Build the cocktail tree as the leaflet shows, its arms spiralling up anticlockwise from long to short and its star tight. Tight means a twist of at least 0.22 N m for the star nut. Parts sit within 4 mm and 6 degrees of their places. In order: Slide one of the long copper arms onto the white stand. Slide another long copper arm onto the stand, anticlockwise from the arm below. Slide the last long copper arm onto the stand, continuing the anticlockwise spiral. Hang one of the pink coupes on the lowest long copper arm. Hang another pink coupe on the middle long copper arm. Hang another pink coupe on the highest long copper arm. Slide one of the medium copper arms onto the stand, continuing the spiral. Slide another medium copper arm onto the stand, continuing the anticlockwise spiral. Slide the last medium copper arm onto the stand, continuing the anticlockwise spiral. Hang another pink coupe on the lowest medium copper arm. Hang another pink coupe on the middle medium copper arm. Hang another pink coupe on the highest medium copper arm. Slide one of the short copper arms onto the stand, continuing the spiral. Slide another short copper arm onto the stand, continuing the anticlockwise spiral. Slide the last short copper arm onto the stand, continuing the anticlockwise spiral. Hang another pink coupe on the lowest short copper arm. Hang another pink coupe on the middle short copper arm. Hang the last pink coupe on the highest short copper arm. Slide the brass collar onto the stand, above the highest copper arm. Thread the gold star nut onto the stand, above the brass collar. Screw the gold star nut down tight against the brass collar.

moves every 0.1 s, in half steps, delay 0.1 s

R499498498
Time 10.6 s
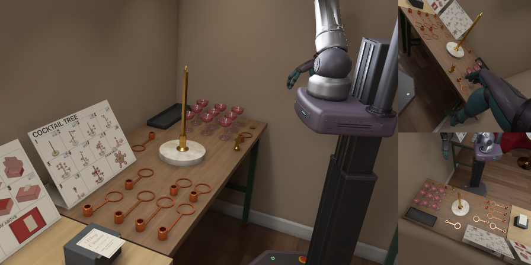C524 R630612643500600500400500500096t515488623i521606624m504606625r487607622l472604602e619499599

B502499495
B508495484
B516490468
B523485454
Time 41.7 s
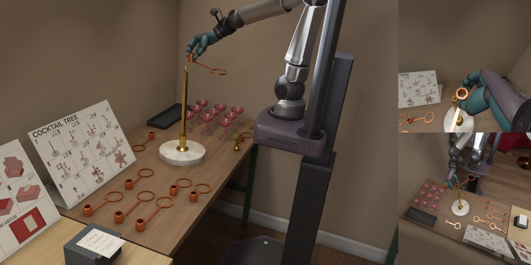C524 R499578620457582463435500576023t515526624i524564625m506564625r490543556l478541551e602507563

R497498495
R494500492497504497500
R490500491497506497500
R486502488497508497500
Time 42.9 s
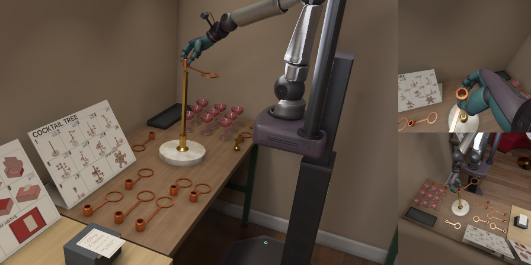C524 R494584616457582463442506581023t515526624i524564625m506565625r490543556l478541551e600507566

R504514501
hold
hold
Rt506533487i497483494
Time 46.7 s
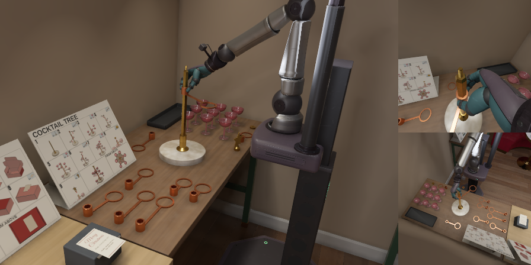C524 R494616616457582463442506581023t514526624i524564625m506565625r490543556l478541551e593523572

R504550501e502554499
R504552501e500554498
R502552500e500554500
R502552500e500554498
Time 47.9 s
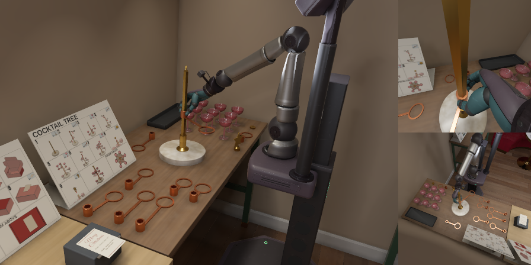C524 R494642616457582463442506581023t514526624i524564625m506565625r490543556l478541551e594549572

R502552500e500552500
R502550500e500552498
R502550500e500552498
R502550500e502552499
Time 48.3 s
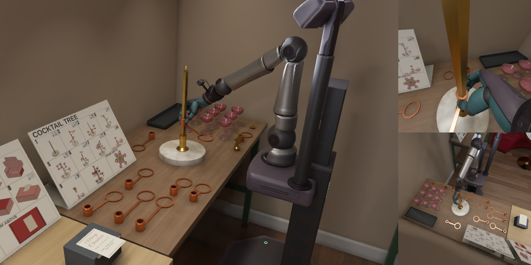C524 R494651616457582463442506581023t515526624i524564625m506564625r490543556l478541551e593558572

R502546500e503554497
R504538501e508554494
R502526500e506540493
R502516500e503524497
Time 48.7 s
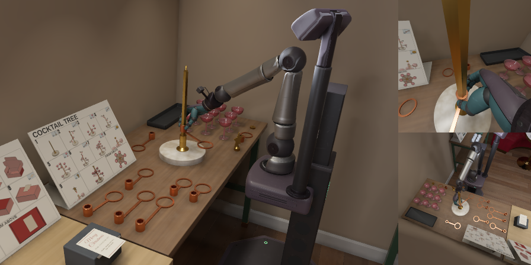C524 R494660616457582463442506581023t515526624i524564625m506564625r490543556l478541551e594569571

hold
hold
hold
R502504500
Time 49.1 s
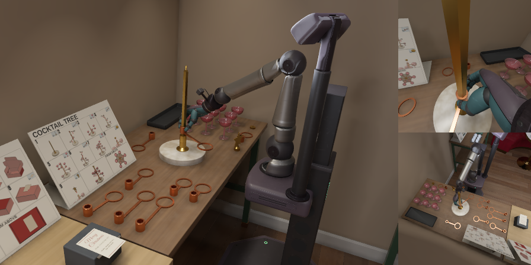C524 R494660616457582463442506581023t515526624i524564625m506565625r490543556l478541551e594570571

R502508500
R502512500
R502512500
R502512500
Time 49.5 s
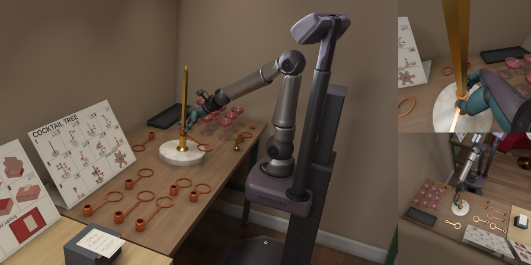C524 R494662616457582463442506581023t515526624i524564625m506565625r490543556l478541551e594570572

R502510499
hold
hold
hold
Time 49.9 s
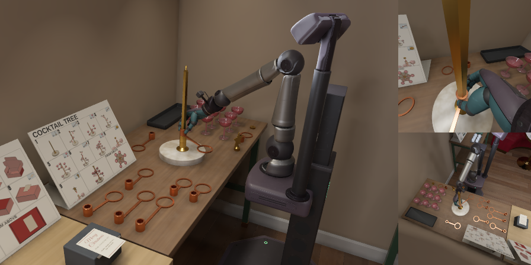C524 R494663616456582463442506581023t515526624i524564625m506565625r490543556l478541551e593570572

R504502501500502500500
R504502501500506500500
R504502501500508500500
R502500499498508500500
hold
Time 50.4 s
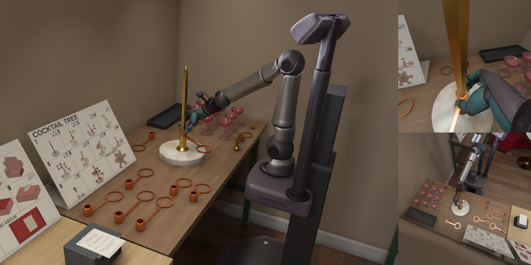C524 R494664616455582465445506583023t515526624i524564625m506565625r490543556l478541551e593570572

hold
hold
hold
R502502500500500500500t504525492i497487495m500489496
Rt501509498i499495499m500496499
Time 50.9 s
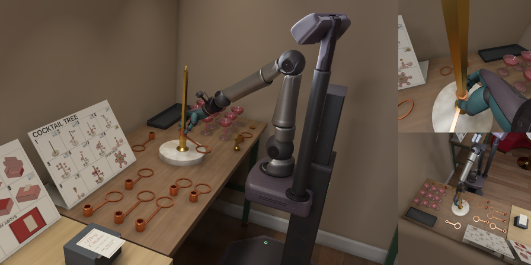C524 R494663616455582465446506584023t515526624i524564625m506565625r490543556l478541551e593570572

Rt500499500i500501500m500501500
Rt500497500i501503500m499503500
Rt500495500i500505500m500505500
Rt500485499i500516499m500516499r500498504l500500503
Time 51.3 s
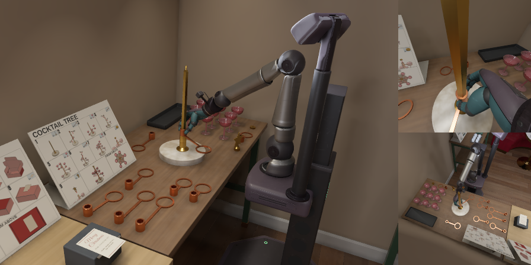C524 R494664616455582465446506584029t515523624i524566625m506567626r490543556l478541551e593570572

Rt500481500i500522500m500521500r500499504l500499503
Rt500486500i500517500m500516500r500498507l501498506
Rt500494500r500500504
Rr500500504l500500503
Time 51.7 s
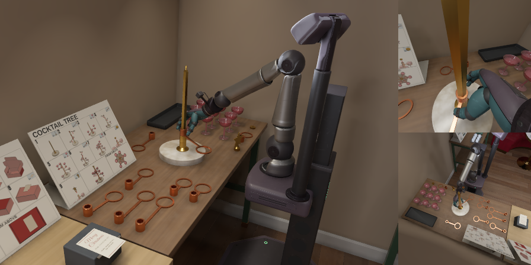C524 R494664616455582465446506584067t515505624i524588626m507587626r490541562l479539557e593570572

Rr500500502l500500502
Rr500500502l500500502
Rt500501500
Rr500499501
Rr500499501
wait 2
R509494504502500500500
R516488508
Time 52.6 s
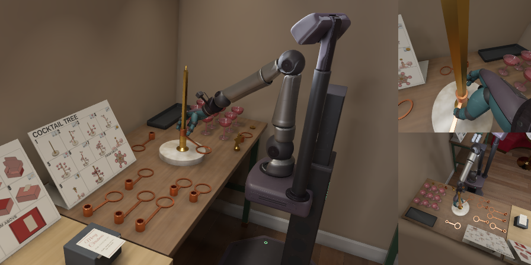C524 R494664616455582465446506584067t515506624i524588625m507588626r490540566l479540559e593570572

R529480516503500503500
R540472521503500503500
R554462524505498505500
R562454524505492503500
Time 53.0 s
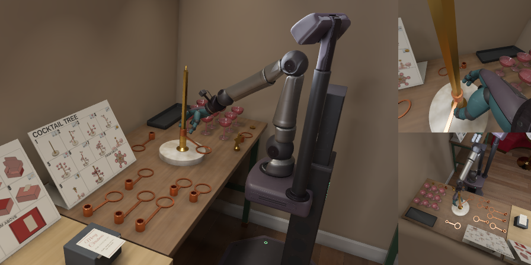C524 R498661618454582466446504584067t515506624i524588625m507588626r490540566l479540559e597570569

R563450510505480503500e535504453
R558450492503470503500
R548454475501462502500
R542456465500458500500
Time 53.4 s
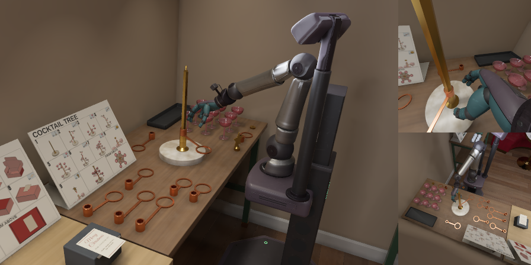C524 R508653620455582465439500579067t515506624i524588625m507588626r490540566l479540559e603570562

R539458462500456500500
R537460462500456500500
R531462459500456500500
R523466452498456500500
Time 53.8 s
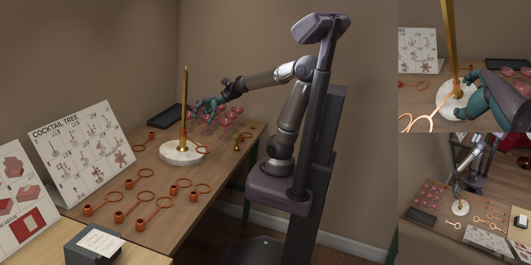C524 R515646614465582455421500562067t515506624i524588625m507588626r490540566l479540559e606571558

R511474443498456500500
R498482435498456500500
R484488428498456500500
R475494421498456500500
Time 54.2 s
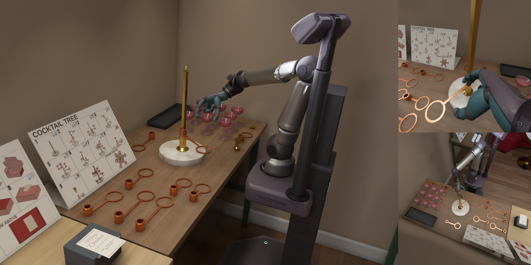C524 R518641604478582448408500540067t515506624i524588625m507588626r490540566l479540559e607571557

R468498415498458500500
R465498412500458500500
R463498412500458502500
R461500411500456502500
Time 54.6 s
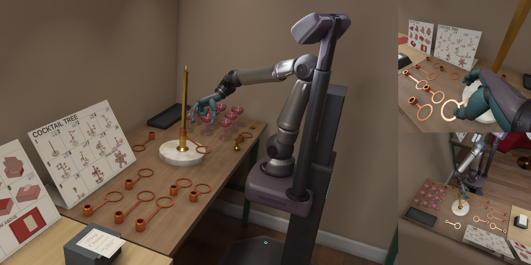C524 R513640588494582443401501512067t515506624i524588625m507588626r490540566l479540559e605571562

R461500410500458502500
R460502407500458500500
R458502405498458500500
R459504403498458500500
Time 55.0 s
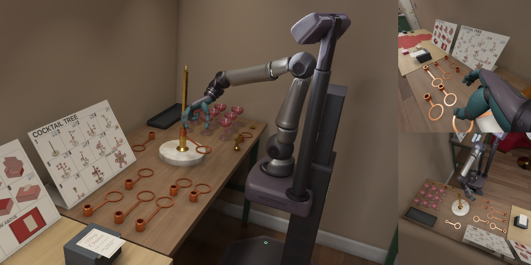C524 R506641573508582444401500487067t515506624i524588625m507588626r490540566l479540559e600570567

R455508402498458500500
R454512399500458500500
R450516396500460502500
R451518394500462502500
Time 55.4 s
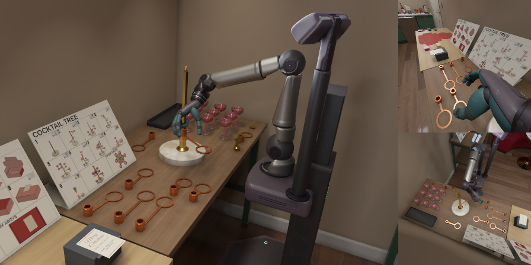C524 R500642558521582447406501465067t515506624i524588625m507588626r490540566l479540559e592570572

R449522392500466502500
R451526392500470500500
R451530392498472500500
R453530393498474501500
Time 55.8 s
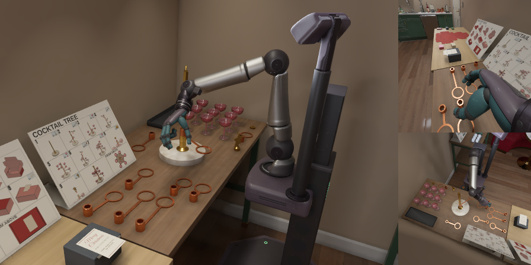C524 R491646540532582453416501446067t515506624i524588625m507588626r490540566l479540559e578571577

R455532393498476501500
R456530392500476502500
R455530393500476502500
R456530392500476502500
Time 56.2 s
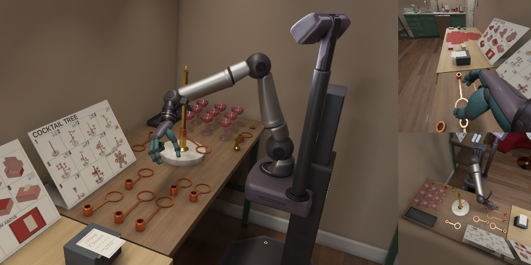C524 R483651522539582457425501433067t515506624i524588625m507588626r490540566l479540559e562576578

R457530396500478502500
R459530396500478502500
R456530398500478500500
R454534397500476500500
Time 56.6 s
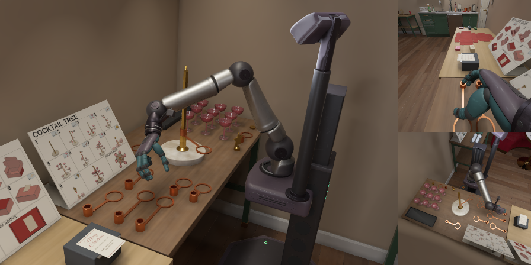C524 R474657502545582464437501422067t515506624i524588625m507588626r490540566l479540559e542588572

R456542400500478500500
R458554405500478502500
R468564424498484501500
R477572445498488501500
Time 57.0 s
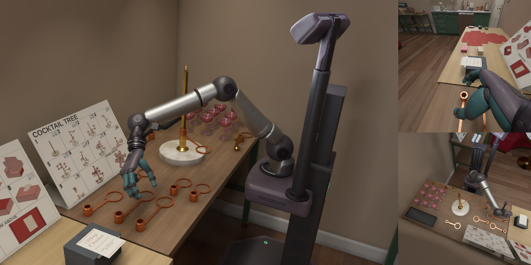C524 R466665485550582471448501414067t515506624i524588625m507588626r490540566l479540559e527602562

R490568468
R496560484500496500500
R501544496
R502532500
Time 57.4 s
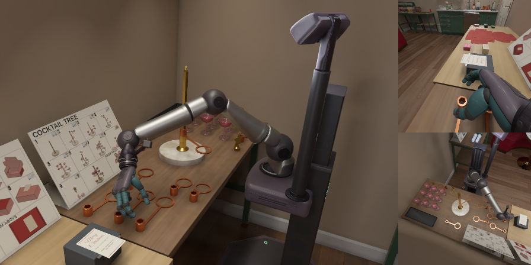C524 R464677479551582473452501412067t515506624i524588625m507588626r490540566l479540559e522610559

hold
R502506500
hold
hold
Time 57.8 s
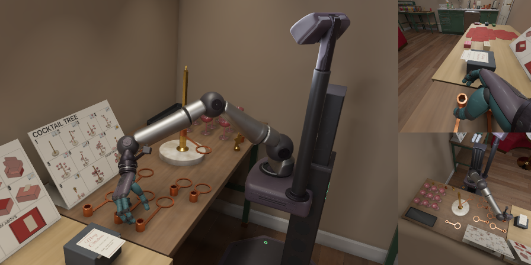C524 R464680479551582473452501412067t515506624i524588625m507588626r490540566l479540559e522611559

hold
R502500500500496502500
R502502500500492502500
R502506499500484500500
R502510499500478500500
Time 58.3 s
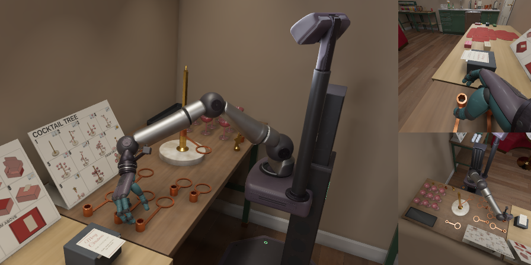C524 R464680479551582474454500411067t515506624i524588625m507588626r490540566l479540559e521611559

R505514497500472500500
R505518497500468500500
R505522497500468500500
R502528499500470500500
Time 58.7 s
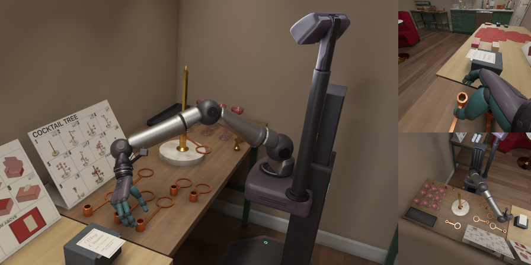C524 R464682479554582482468500405067t515506624i524588625m507588626r490540566l479540559e518619556

R502530499500478500500
R502530499
R504522499
R502514500
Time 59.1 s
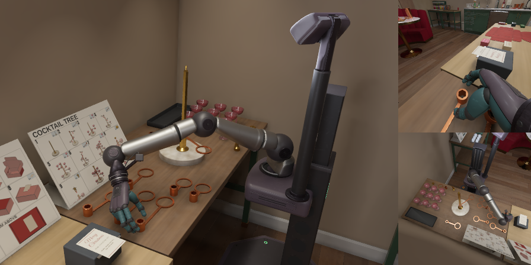C524 R464688479556582490482500402067t515506624i524588625m507588626r490540566l479540559e514629551

R501508502
hold
hold
hold
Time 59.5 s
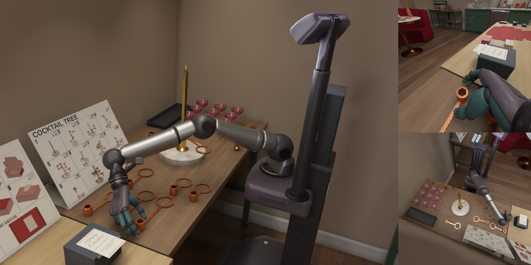C524 R464690479557582490482500402067t515506624i524588625m507588626r490540566l479540559e514630551

hold
hold
R502496500
hold
R504496501
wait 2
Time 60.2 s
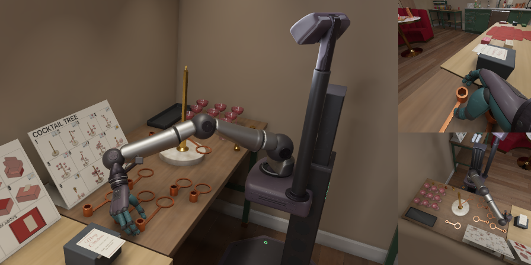C524 R464690479557582490482501402067t515506624i524588625m507588626r490540566l479540559e514630551

hold
Rt500506500i500495500m500495500
hold
Ri500495500m500495500
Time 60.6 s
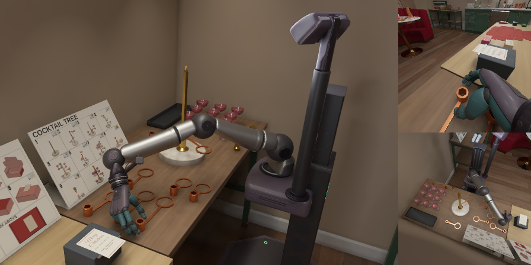C524 R464690479556582490482500402059t515510624i524584625m507584626r490540566l479540559e514630551

Rt500505500i500495500m500495500
Rt500504500i500495500m500495500
Rt500504500i500495500m500495500
Rt500504500i500495500m500494500
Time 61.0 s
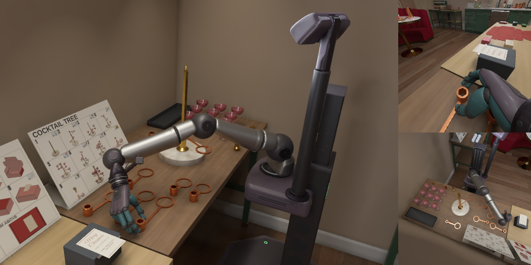C524 R464690479556582490482500402050t515514624i524579626m507579626r490540566l479540559e514630551

Rt500504500i500495500m500494500
Rt500504500i500495500m500494500
Rt500504500i500494500m500494500
Rt500504500i500494500m500494500
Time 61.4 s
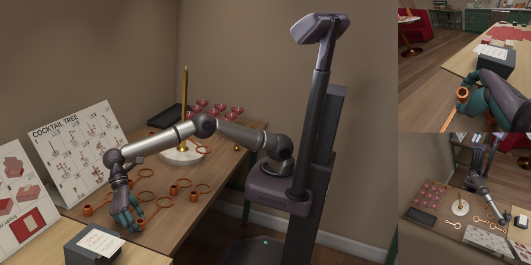C524 R464690479556582490482500402039t515519624i524573626m507572626r490540566l479540559e514630551

Rt500504500i500494500m500494500
Rt500504500i500494500m500494500
Rt500504500i500499500m500494500
Rt500501500m500499499
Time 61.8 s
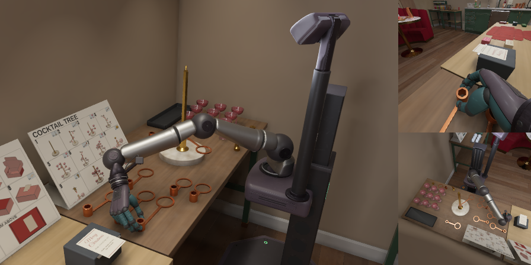C524 R464690479556582490482500402028t515523624i524567626m507565626r490540566l479540559e514630551

Rt501511497i499493498m499494497r500500499l500500499
Rt502523493i498487496m499489494r500500497l500500497
Rt502527491i498485495m499486494
Ri498487496r500500497l501501497
R502496500t502527491i498487496m500486495r500500497l501501498
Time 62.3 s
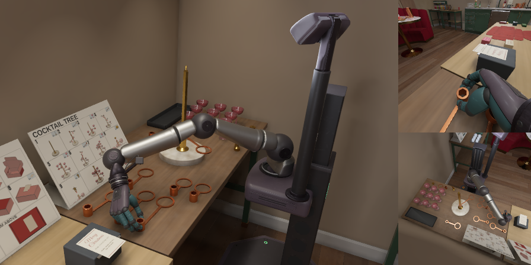C524 R464690479556582490482500402024t515525624i524565625m506564625r490540563l479540557e514630551

Ri498487496l501501498
Rt503528490i498486496m500485494r500500497l500500498
Rt503529490l500500498
Rr500501497l500500498
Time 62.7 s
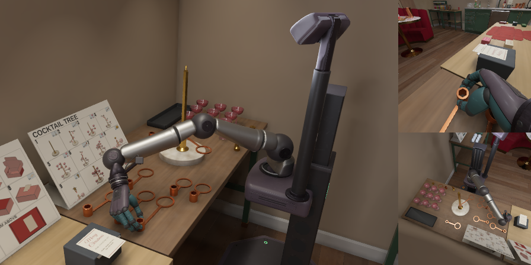C524 R464690479556582490482500402023t515526624i524564625m507564625r490540560l479541554e514630551

Rt503530489i497486495l500501498
R501494502m499484493r500501498
R501490502e500498494
R502480500e500488494
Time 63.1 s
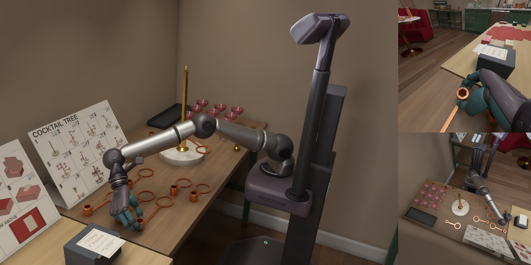C524 R464690479556582490482500402023t515526624i524564625m507564625r490541557l479541552e514630551

R504468501r499501499l500500499e499476496
R504458501e499466498
R503446503e499458498
R501438502e501454496
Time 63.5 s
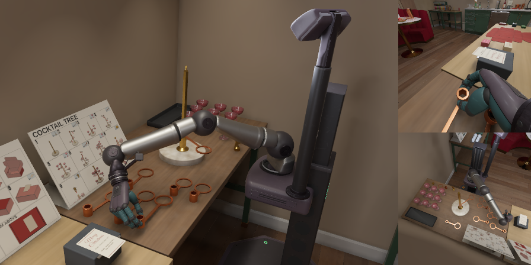C524 R464684479556582490482500402023t514525624i524564625m507564625r490542556l478542551e514623551

R502440500e499454496
R502442500e499454496
R504446501e499454496
R504448501e499456496
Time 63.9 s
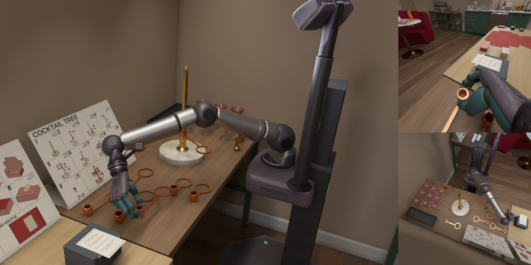C524 R464675479556582490482500402023t514525624i524564625m507564625r490542556l478541551e514614551

R504452501e499458498
R504448501e499458498
R501452502t505531488m498484493r500501500e499460498
R501448502e499458496
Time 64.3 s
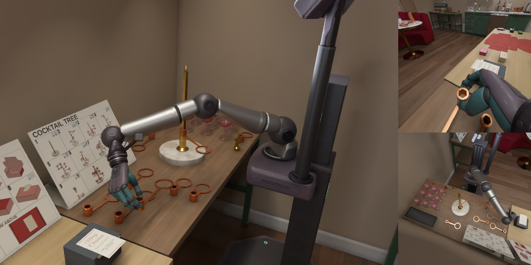C524 R464668479556582490482500402023t514525624i524564625m507564625r490542556l478541551e514608551

R501448502e499456496
R504448501e499454496
R504448501e499454498
R504446501e499454498
